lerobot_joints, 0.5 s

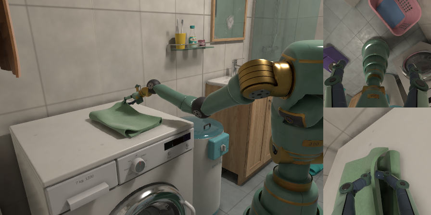R joints -42 25 130 62 45 -52 111, -305 -652 903, -19 -84 -50, -65 49 -58, 0, tips 0 -6 94, 0 0 93. L joints 100 18 -69 101 -82 111 -4, 357 -4 1022, 0 0 -100, 0 -100 0, 83, tips 0 50 96, 0 -49 97. Torso joints 311. Camera 711 -394 1204, -95 -8 -30, -7 100 -3
{"right_j1.pos": -42.1, "right_j2.pos": 24.8, "right_j3.pos": 129.5, "right_j4.pos": 62.2, "right_j5.pos": 44.6, "right_j6.pos": -52.4, "right_j7.pos": 111.0, "right_grip.pos": 0, "right_thumb_x.pos": 0.0, "right_thumb_y.pos": -5.9, "right_thumb_z.pos": 94.4, "right_index_x.pos": 0.0, "right_index_y.pos": 0.0, "right_index_z.pos": 92.6, "left_j1.pos": 99.9, "left_j2.pos": 17.9, "left_j3.pos": -69.0, "left_j4.pos": 101.5, "left_j5.pos": -81.8, "left_j6.pos": 110.9, "left_j7.pos": -4.3, "left_grip.pos": 100, "left_thumb_x.pos": 0.0, "left_thumb_y.pos": 49.7, "left_thumb_z.pos": 96.4, "left_index_x.pos": 0.0, "left_index_y.pos": -49.3, "left_index_z.pos": 96.7, "t1.pos": 311.2}

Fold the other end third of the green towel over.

{"right_j1.pos": -42.8, "right_j2.pos": 22.7, "right_j3.pos": 126.7, "right_j4.pos": 62.1, "right_j5.pos": 48.7, "right_j6.pos": -49.4, "right_j7.pos": 112.5, "right_grip.pos": 0, "right_thumb_x.pos": 0.0, "right_thumb_y.pos": 16.7, "right_thumb_z.pos": 77.5, "right_index_x.pos": 0.0, "right_index_y.pos": -25.5, "right_index_z.pos": 67.6, "left_j1.pos": 100.0, "left_j2.pos": 17.9, "left_j3.pos": -68.9, "left_j4.pos": 101.4, "left_j5.pos": -81.7, "left_j6.pos": 111.0, "left_j7.pos": -4.3, "left_grip.pos": 100, "left_thumb_x.pos": 0.0, "left_thumb_y.pos": 49.7, "left_thumb_z.pos": 96.4, "left_index_x.pos": 0.0, "left_index_y.pos": -49.3, "left_index_z.pos": 96.7, "t1.pos": 310.6}
